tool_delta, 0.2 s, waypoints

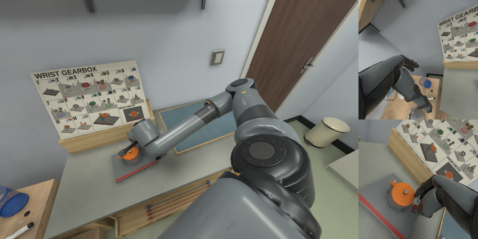R -192 503 324, -1 100 0, -66 0 76, 21, tips 17 27 124, 25 65 125, 6 64 126, -13 40 66. L -438 166 120, 0 100 0, 88 0 -47, 96, tips 17 13 122, 29 -106 123, 6 -107 125, -18 -107 121. Base. Head -38 45. Camera 597, 0 71 71, 100 0 0

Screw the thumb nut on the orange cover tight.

R500500500500499528482t502523491i499485495m500488494r500500498 L500500500500500500500 B500500500
